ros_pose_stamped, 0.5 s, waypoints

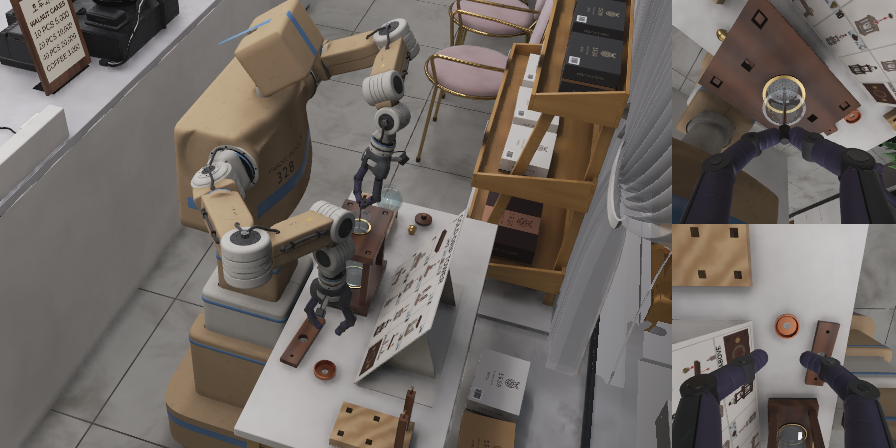R 317 -351 190, 0 0 -100, -100 3 0, 30, tips 0 -23 146, 0 23 147. L 291 -29 298, -18 -18 -97, 71 -71 -1, 5, tips 0 12 144, 0 -10 144. Base. Camera 611 -1435 1483, -20 72 -66, 95 31 5
right_pose: {position: {x: 0.3167, y: -0.3514, z: 0.1904}, orientation: {x: -0.696, y: 0.718, z: 0.001, w: 0.001}}
right_gripper: {position: 0.0295}
right_thumb: {thumb_x: 0.0000, thumb_y: -0.0234, thumb_z: 0.1457}
right_index: {index_x: 0.0000, index_y: 0.0227, index_z: 0.1466}
left_pose: {position: {x: 0.2908, y: -0.0293, z: 0.2984}, orientation: {x: 0.916, y: 0.380, z: -0.120, w: 0.047}}
left_gripper: {position: 0.0048}
left_thumb: {thumb_x: 0.0000, thumb_y: 0.0117, thumb_z: 0.1438}
left_index: {index_x: 0.0000, index_y: -0.0096, index_z: 0.1442}
base: {forward: 0.0000, left: 0.0000, turn_left: 0.000}

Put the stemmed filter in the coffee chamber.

right_pose: {position: {x: 0.3166, y: -0.3513, z: 0.1904}, orientation: {x: -0.696, y: 0.718, z: 0.000, w: 0.000}}
right_gripper: {position: 0.0297}
right_thumb: {thumb_x: 0.0000, thumb_y: -0.0228, thumb_z: 0.1457}
right_index: {index_x: 0.0000, index_y: 0.0231, index_z: 0.1467}
left_pose: {position: {x: 0.2911, y: -0.0297, z: 0.2849}, orientation: {x: 0.916, y: 0.380, z: -0.120, w: 0.047}}
left_gripper: {position: 0.0000}
left_thumb: {thumb_x: 0.0000, thumb_y: -0.0148, thumb_z: 0.1280}
left_index: {index_x: 0.0000, index_y: 0.0284, index_z: 0.1172}
base: {forward: 0.0001, left: -0.0002, turn_left: 0.000}
